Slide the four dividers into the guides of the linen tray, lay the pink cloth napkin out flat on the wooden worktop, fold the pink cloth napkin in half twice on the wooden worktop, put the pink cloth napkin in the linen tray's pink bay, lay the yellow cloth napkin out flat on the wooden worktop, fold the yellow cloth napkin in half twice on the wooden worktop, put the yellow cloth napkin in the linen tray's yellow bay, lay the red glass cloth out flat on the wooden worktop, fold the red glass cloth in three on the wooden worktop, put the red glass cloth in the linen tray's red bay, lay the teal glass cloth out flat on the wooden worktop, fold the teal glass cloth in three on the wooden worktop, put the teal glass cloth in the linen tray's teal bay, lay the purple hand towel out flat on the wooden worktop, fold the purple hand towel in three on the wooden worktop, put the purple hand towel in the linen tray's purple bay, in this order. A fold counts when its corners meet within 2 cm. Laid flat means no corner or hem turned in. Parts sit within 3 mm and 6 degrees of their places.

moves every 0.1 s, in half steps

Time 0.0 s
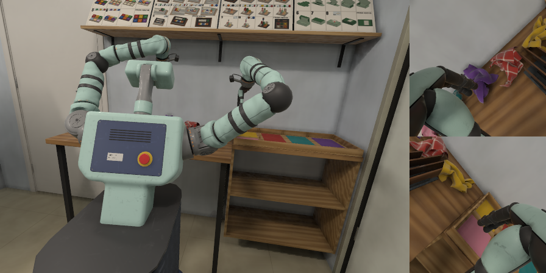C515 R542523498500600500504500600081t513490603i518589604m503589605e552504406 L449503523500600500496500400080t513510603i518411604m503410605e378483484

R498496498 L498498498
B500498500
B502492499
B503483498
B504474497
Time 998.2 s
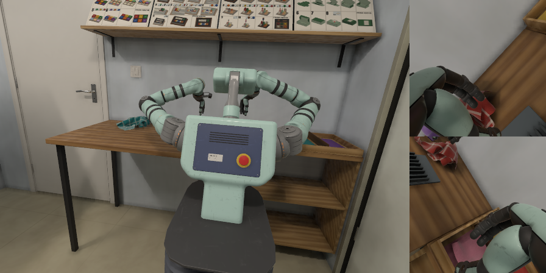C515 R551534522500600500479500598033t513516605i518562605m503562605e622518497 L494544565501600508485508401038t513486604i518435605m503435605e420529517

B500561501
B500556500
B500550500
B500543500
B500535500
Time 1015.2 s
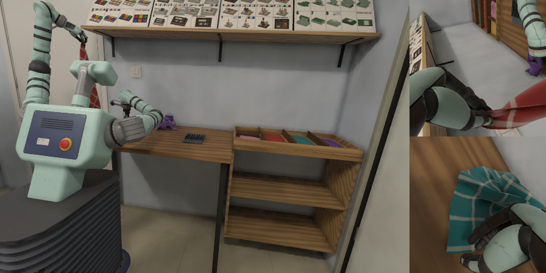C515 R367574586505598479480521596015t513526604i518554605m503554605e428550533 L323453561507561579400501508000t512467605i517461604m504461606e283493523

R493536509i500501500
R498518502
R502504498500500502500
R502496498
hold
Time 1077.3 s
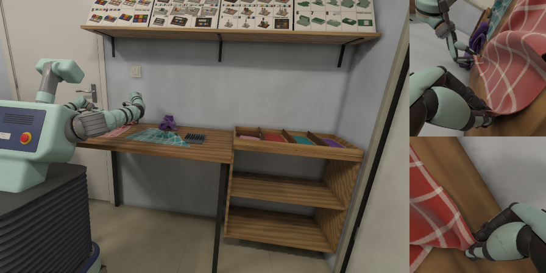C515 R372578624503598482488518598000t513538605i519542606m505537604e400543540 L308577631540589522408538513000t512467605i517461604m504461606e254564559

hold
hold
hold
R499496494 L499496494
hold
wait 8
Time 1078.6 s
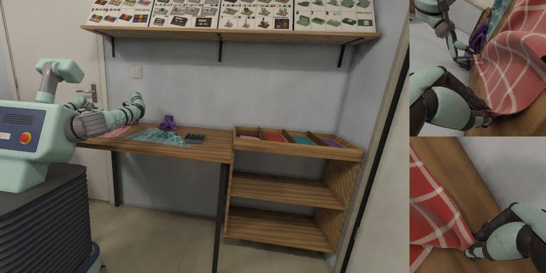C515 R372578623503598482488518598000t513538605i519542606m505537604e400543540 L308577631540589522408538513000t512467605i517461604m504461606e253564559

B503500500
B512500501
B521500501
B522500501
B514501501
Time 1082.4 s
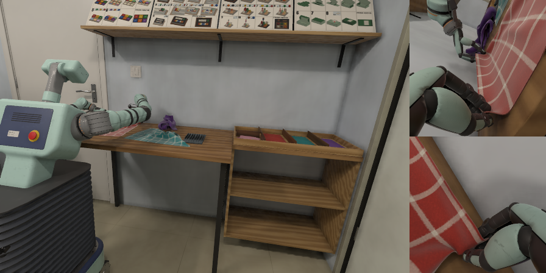C515 R377579636501600496482504598002t513532604i518547605m504546605e408546546 L308578643543584533410541513003t512468604i518453606m504452605e253568566

R516490496500496500500t500496500i499504500m500504500 L486488498t500502500i500496499m500499500
R515488494502496500500t500493500i500508500m500508500 L483484496500500502500t500507500i500495500m500494500
R517484494t500498500i500503500m500504500 L483480494500500504500t500504500i500499500m500496500
R517480492504500500500t500495500i501505500m500506500 L485476492501500506500t500509500i500493500m500491500
R515478490506500501500t500497500 L485472492501500506500t500503500i500498500m500497500
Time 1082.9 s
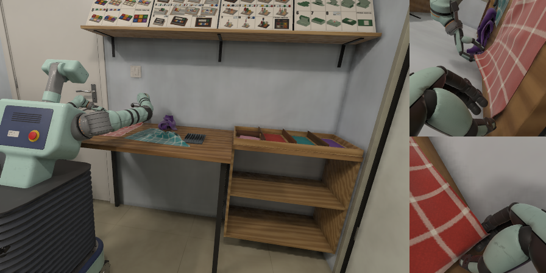C515 R382576635501600498480502598016t513525604i517554605m504553605e411546544 L304574643541585533409539513018t513475604i518445605m503445605e250566566

R513476488508500501500t500497500i500504500m500504500 L487468490501500506500t500506500i500495500m500494500
R510472487508500501500t500497500i500503500m500503500 L489468489501498508500t500503500i500498500m500498500
R506472485508502503500 L490468487501492508500t500505500i500496500m500496500
R502470484510504503500t500497500i500502500m500503500 L494470487503486510500t500503500m500498500
R498470482512504503500 L500472486503480510500i500498500m500498500
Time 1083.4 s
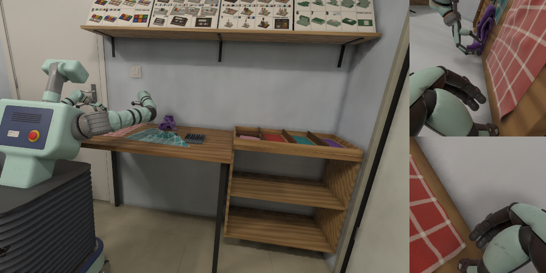C515 R384570633499600505481495598025t513521604i518559605m504558605e418545540 L301568641534587535406532510029t513481604i518440605m503440605e246564566

R498468480512504503500t500497500i500502500m500503500 L502472486503478510500t500502500i500498500m500498500
R498468480510506503500 L504472483503480510500
R496470480510506503500t500497500i500502500m500502500 L504472485501480510500t500502500
R496472480512504503500i500502500 L503474488501478510500i500499500m500499500
R496472480512504503500t500498500i500502500m500502500 L503476488503480510500
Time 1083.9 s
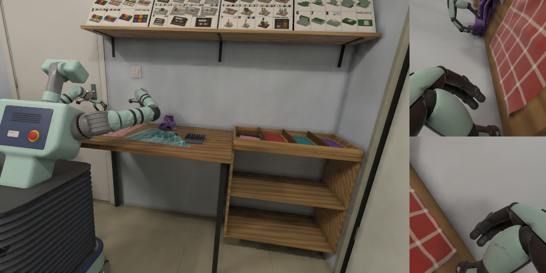C515 R383562628498598518486481597032t512517604i518562605m504562605e425543536 L301560638515589543403522489034t513484604i518437605m503437605e241562564

R496474484510504501500 L503480488503484508500
R499480488506502501500 L501484490503488506500
R499488492 L499490494500494502500
R500494496
L500496498500500500500
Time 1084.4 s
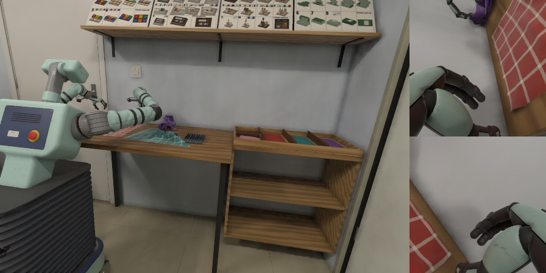C515 R383558626497597523488476596034t512516604i518563605m504563605e427542534 L301557636507589545404518480034t513484604i518437605m503437605e239560564

hold
hold
R500496496 B495500500
B486501500
B475501500
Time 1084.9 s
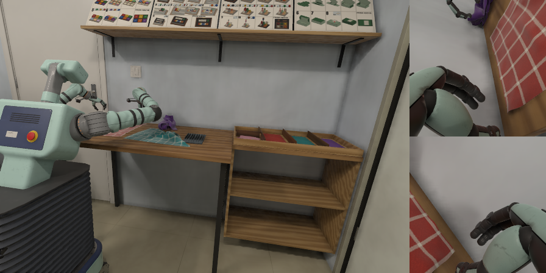C515 R383559624497597523488477597034t512516604i518563605m504563605e427542531 L301558635507589545404517480034t513484604i518437605m503437605e238560562

B466501499
B457502499
B450502499
B444502499
B439502499
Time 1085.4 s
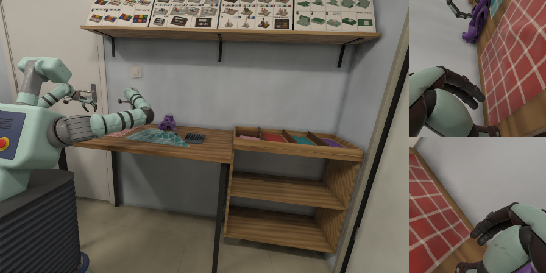C515 R378558596497597523489477597034t512516604i518563605m504563605e422542506 L296557606507589545404518480034t513484604i518437605m503437605e234560538

B435503499
L500496496 B433503499
B433502499
B434502499
B438502499
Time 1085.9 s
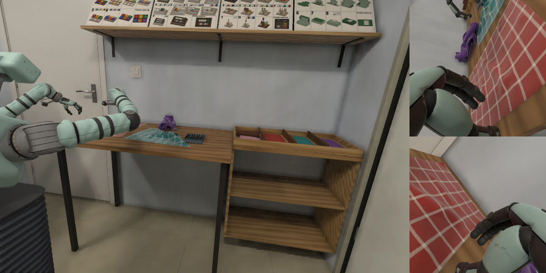C515 R372558559497597523489476597034t512516604i518563605m504563605e416542470 L290557570507589545404518481034t513484604i518437605m503437605e228560502

B442502499
B448502499
B456502500
B465502500
B473501499
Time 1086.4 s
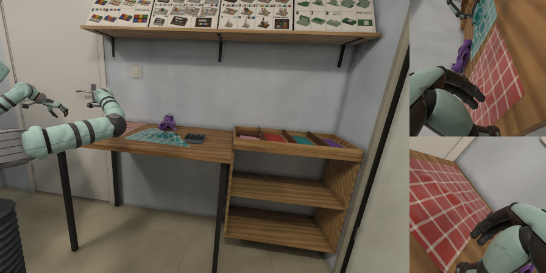C515 R367558535498597524489476597034t512516604i518563605m504563605e411542444 L285557546507589546403518481035t513484604i518437605m503437605e223560476

B483501499
hold
hold
hold
hold
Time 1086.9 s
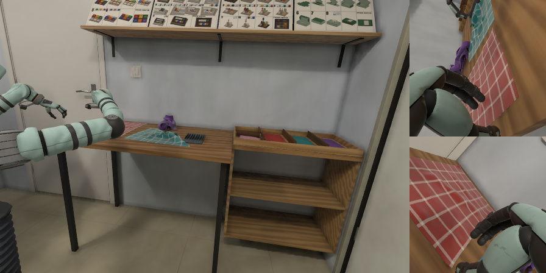C515 R367559533498597523490477597034t512516604i518563605m504563605e410542440 L285558544507589545403518481035t513484604i518437605m503437605e223560472

hold
hold
hold
hold
hold
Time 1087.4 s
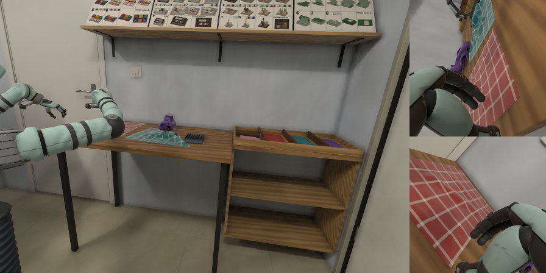C515 R367558532498597523489477597034t512516604i518563605m504563605e410542439 L285558544507589545403518481035t513484604i518437605m503437605e222560472

hold
R500498502504502500500t500499500i500501500m500501500 L506498501502494496500t500501500i500499500m500499500
R501500508506502499500t500497500i500502500m500502500 L513500507501488490500t500503500i500498500m500498500
R501502512508504501500 L517502510500480484500
R502500516512506501500t500497500i500503500m500502500 L522502512500474480500t500503500i500497500m500497500
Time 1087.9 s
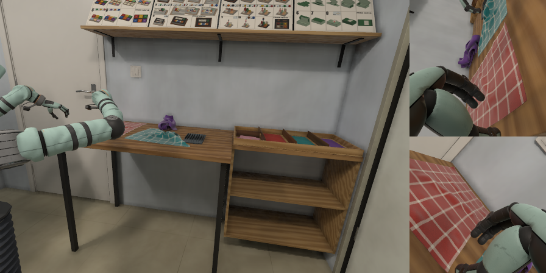C515 R367558535498596527491473596038t512514604i518565605m503565605e410543440 L288558545509588546407524472038t512486604i518436605m503435605e223562472

R502500516514506500500m500502500 L524502513502472480500
R502502516514506500500t501497500i500503500m500503500 L524500515502472480500t500502500i500497500m500497500
R502502518514506500500 L524502515501474478500t500502500
R502502518512506501500t500497500i500502500m500502500 L524502515501474478500t500502500i500498500m500498500
R502504518512506501500i500502500m500502500 L526502515501472478500t500502500i500498500m500498500
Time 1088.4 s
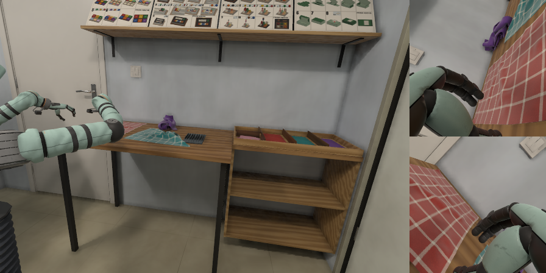C515 R368560541500592540497460592045t513510604i518568605m503568605e409547441 L295559551515585550426543448045t512489604i518432605m503431605e227568472

R504504518514506498500t500498500i500502500m500502500 L526502515502472480500t500503500i500498500m500498500
R504502518514506500500t500498500i500502500m500502500 L524502515502472480500i500498500m500498500
R502502518514506500500i500502500m500502500 L524502515502472480500i500498500
R500504516514506500500t500497500i500503500m500503500 L524504515504472479500t500503500i500497500m500498500
R502504516514506500500i500502500m500502500 L524504515504472479500i500498500m500498500
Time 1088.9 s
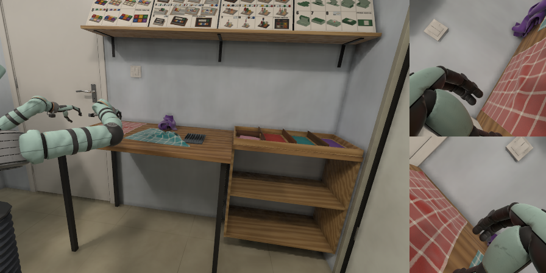C515 R369561547502586551503449586052t513507604i518572605m503572605e407551442 L302561556518582555453556432051t512493604i518428605m503429605e235573472

R502506516514506498500t500497500i500503500m500503500 L524504513501472478500t500503500i500497500m500497500
R502508516514506498500i500501500m500501500 L522506512502472480500i500499500
R501514512516508500500t500497500i500502500m500502500 L517514510506474483500t501503500i500498500m500497500
R501520508518508500500 L513522507511476489500
R501526506520508498500t500498500i500502500m500502500 L508530501513476492500i500497500m500498500
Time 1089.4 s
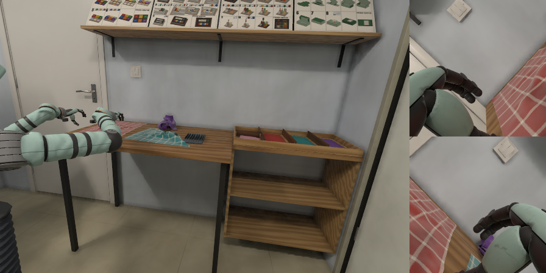C515 R370566551507577563508437577058t512504604i518574605m503574605e405558443 L307566560516576563480565427058t513496604i518426605m503425605e246580470

R498528504520508498500 L506530497516478496500t500502500
R498526502516506498500t500498500i500502500m500502500 L503528496514484498500m500499500
R498522500512504499500e490526501 L501522494510488499500m500499500
R498510498508504499500 L500510496506494499500
hold
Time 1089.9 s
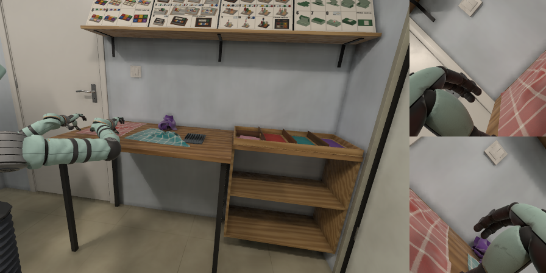C515 R370572553511570571510428569061t512502604i518576605m503576605e404566442 L308572560510569571490572431061t513498604i518424605m503424605e250588466

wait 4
L498496498
hold
L498496498
hold
hold
R500500498 L498498498
R500502496 L498502498
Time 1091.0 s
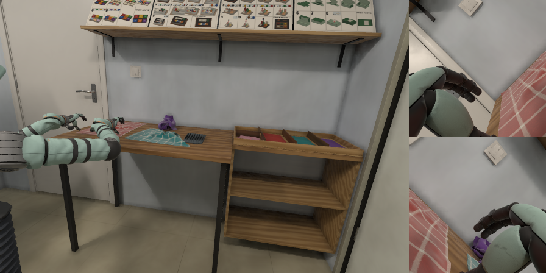C515 R370572553511570571510428569062t512502604i518576605m503576605e404566442 L308572560510569571490572431061t513498604i518424605m503424605e250588466

R502504496500498500500 L500504496
R503506496 L500506496502498498500
R503504496 L500504498
R502502498 L498502498500500500500
hold
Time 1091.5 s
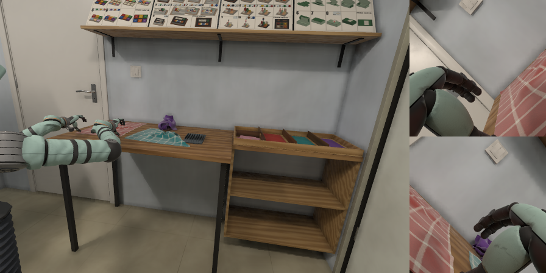C515 R371574552510570571510428569062t512502604i518576605m503576605e404567442 L308574560510569572491572432061t513498604i518424605m503424605e250589465

hold
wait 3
L500498498
R498498496
R498500496 L500498498
L498500496
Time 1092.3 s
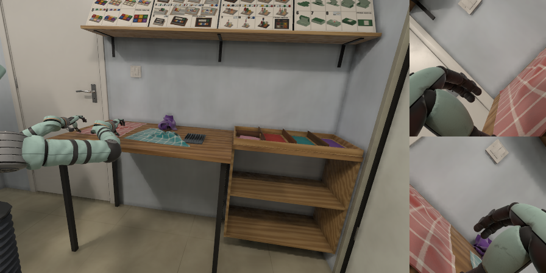C515 R371575552510570571510428569062t512502604i518576605m503576605e404568442 L308574560510569572490572432061t513498604i518424605m503424605e250589465

R500498498 L498500496
R500500498
L500500498
R500500498
Rt500499501 L498500498
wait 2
L500500500t500503500
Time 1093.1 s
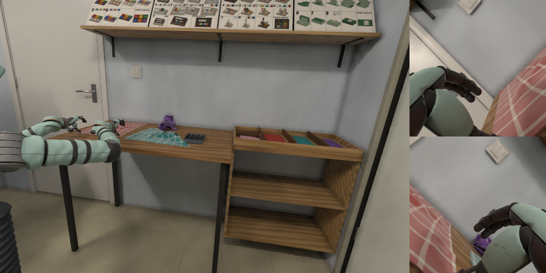C515 R371575552510570571510428569060t513504605i518576605m503576605e404568442 L308575560510569572490572432059t513496604i518424605m503424605e250590465

hold
Rt500497499
R498500498t500496499 L498498498t500504500
R495500491 L495498491
R492498481t501495499 L492498481t499505500
R489496475 L489498475
R489496473t501493499 L487498475t499507500
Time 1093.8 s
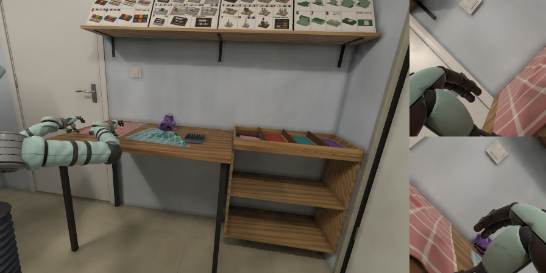C515 R370575549510570571510428569060t513504604i518576605m503576605e406569440 L307575556510569572490572432059t513496605i518424605m503424605e249592464

R489498473 L487498477
R489500475 L489498477t500507499
R489498475t500494500 L489500475t500507499
R489498475 L489500475
R489500475 L489500477
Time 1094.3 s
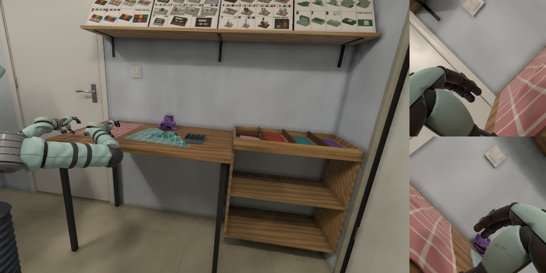C515 R367575543510570571510428569061t513503604i518576605m503576605e408571438 L304575551510569572490572432060t513496605i518424605m503424605e246597461

R489500475t500494500 L489498477
R489500475 L489498477t499508499
R489500475 L491500475
R489498475t500493499 L491500475
R489498475 L489500477t499507498
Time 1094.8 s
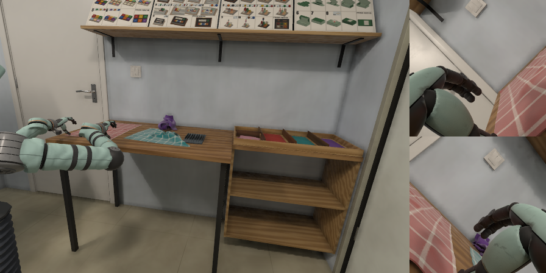C515 R365575536510570571510428569061t513503605i518576605m503576605e409574435 L301575545510569572491572432061t513497605i518424605m503424605e244600458

R489500475 L489500477
R487500475 L489498477
R487498475 L489498475t500507499
R489498475t500493498 L489498475
R489500475 L489500477
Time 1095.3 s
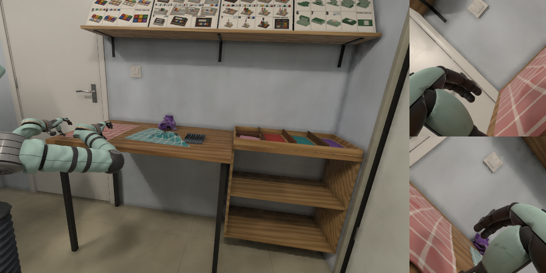C515 R362575529510570571510428569062t512502605i518576605m503576605e410576433 L298575538510569572490572432062t513499604i518424605m503424605e242604454

R489500475 L489500477
R489498475 L489498475
R487498475 L489498475t500505499
R487500475t501496500 L489500477
R489500475 L489500477
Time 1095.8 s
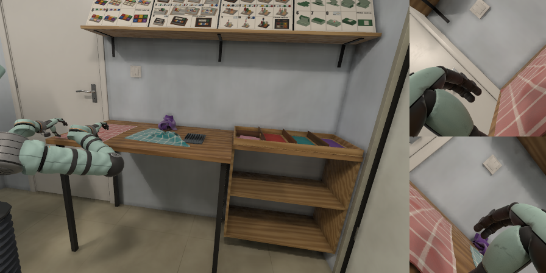C515 R359575523510569571510428569063t512501604i518576605m503576605e411579432 L295575532510569572490572432062t513499604i518424605m503424605e240607451

R489498475t501497500 L491498475t499504500
R489498475t501497499 L489498475t499502500
R489500475t501498499 L489498477
R489498477 L491498479t500502499
R492498485t500498500 L494498485t500501499
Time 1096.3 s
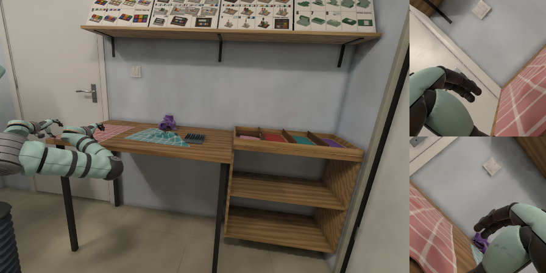C515 R356575516510570571510428569062t514502603i518576605m503576605e410582430 L293575526510569572490572432062t513498604i518424605m503424605e239610447

R497498494t500499500
Rt499500500 Lt500501500
Lt500499500
Rt499500500
Lt500498500
R500496498t500501500 Lt500500501
R499492494 L495492495
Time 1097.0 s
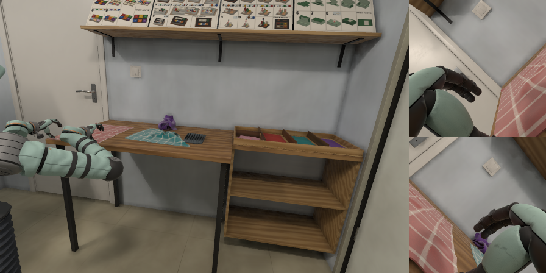C515 R356575516510570571510428569060t513503604i518576605m503576605e410582430 L293575525510569572490572432061t513497604i518424605m503424605e239610447

R499488490 L493488489
R496488484t500499501 L492488483
R495490478 L491492477500502500500
R495494472 L492496471
R494500466 L492502467
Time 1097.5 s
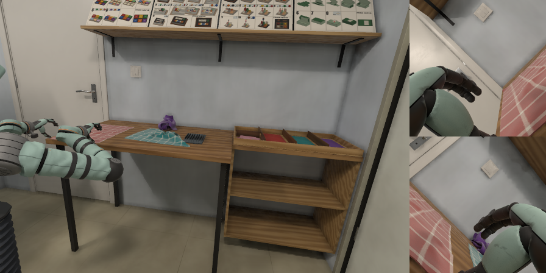C515 R355573510510570571510428569061t513503605i518576605m503576605e411583429 L291573519511569572490572432061t513498604i518424605m503424605e239612445

R494510468e505510487 L494510468
R497518474 L497518474
R498524482 L498524482
R496530486 L499528490
R497532490 L499532494e480508484
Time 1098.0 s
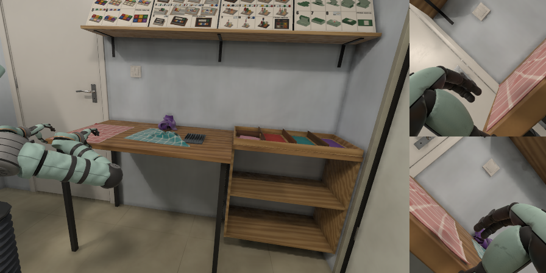C515 R354579505510570571510428569061t513503605i518576605m503576605e412587425 L290579514511569572490572432061t513498604i518424605m503424605e236616438

R499530494 L497530494e478506487
R498524496 L497526494e484506486
R498520496 L498522496
R500516496 L498518496
R500512496 L500514498
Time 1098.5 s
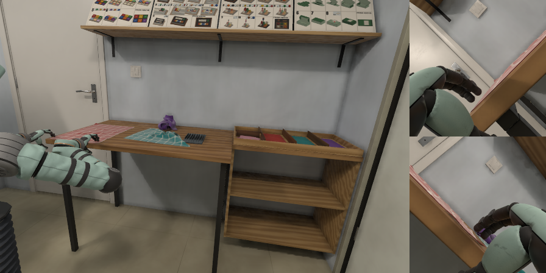C515 R354587504510570571510428569061t513503605i518576605m503576605e412590422 L290587513511569572490572432061t513498604i518424605m503424605e232618434

R498506498
hold
hold
R500496498
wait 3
R500496500
hold
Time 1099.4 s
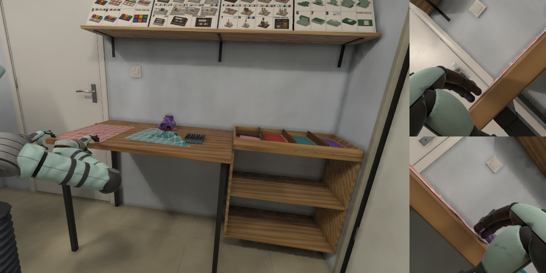C515 R354587504510570571510428569061t513503605i518576605m503576605e412590422 L290588514511569572490572432061t513498604i518424605m503424605e232618434

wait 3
R498498498 L500498498
R498500498 L500500498
R500500498
L498500498
R500498498
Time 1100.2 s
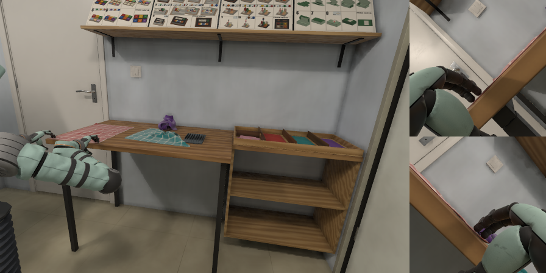C515 R354588504510570571510428569061t513503605i518576605m503576605e412591422 L290588514511569572490572432061t513498604i518424605m503424605e231618433

R500500498
L500500498
hold
R498498498
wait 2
Ri499499500 Lm500502500
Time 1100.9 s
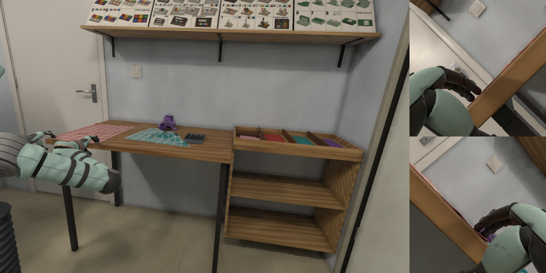C515 R354588504510570571510428569062t513503605i518577605m503577605e412591422 L290588513511569572490572432062t513498604i518423605m503423605e231618433

R500498496 L500498496i499502501
R499498492 L499498492
R499498490 L499498488
R499498488 L497498488
R497498488m500498501 L497498490i500503500
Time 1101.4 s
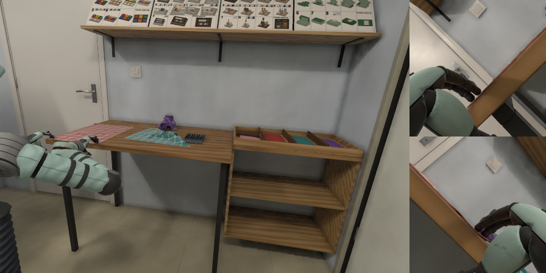C515 R354589502510569571510428569062t513503605i517577605m503577605e412592421 L289588511511569572490572432062t513498604i517422606m503423605e231619432

R497498490 L499498490
R497498490i501498501 L499500490m501503500
R499498490 L497498490
Ri501497501 Li500504500
Ri500497500m501497499 Lm500503500
Li501503500
Ri500497500 Li501503500
R498500498m500497500
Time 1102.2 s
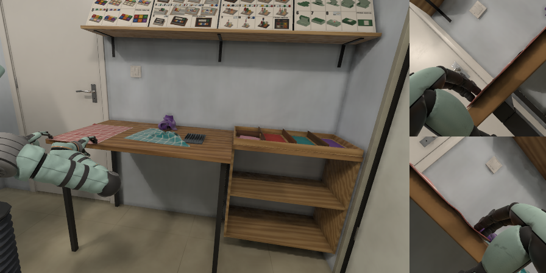C515 R354589500510569571510428569062t513503605i518577605m504577605e412592420 L289588509511569572490573432061t513498604i518424605m504423605e231620430

Ri499497500
Li500503500m499503500
hold
Ri500496500
R500498500i500498500m500499500 Lt500499500m500501500
Rt500506500i500495500m500497500 L500498502t500494500i499505500m500502500
R500496502t500503500i500496500 L500496504t500496500m500504500
R500494504502500500500t500504500i500494500m500495500 L500494504t500495500i500506500m500505500
R500492504t500504500i500494500m500495500 L501494506500498500500t500495500i500507500m500505500
